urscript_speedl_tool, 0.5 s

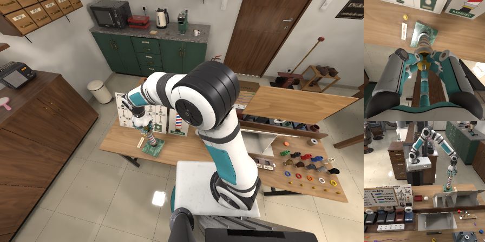R -216 650 371, 0 100 0, 58 0 -82, 22, tips 0 -19 144, 17 -4 143, 11 15 143, -11 17 144, -19 -7 144. Base. Camera 936, 0 84 54, 100 0 0

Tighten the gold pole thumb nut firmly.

speedl(in_tool([-0.001, 0.001, 0.007, 0.00, 0.00, 0.94]), a=5)
rq_move(245)
set_thumb([0.000, 0.011, -0.007])
set_index([-0.013, 0.005, -0.012])
set_middle([-0.008, -0.011, -0.014])
set_ring([0.009, -0.011, -0.014])
set_little([0.016, 0.003, -0.014])
set_base([0.000, 0.000, 0.000])
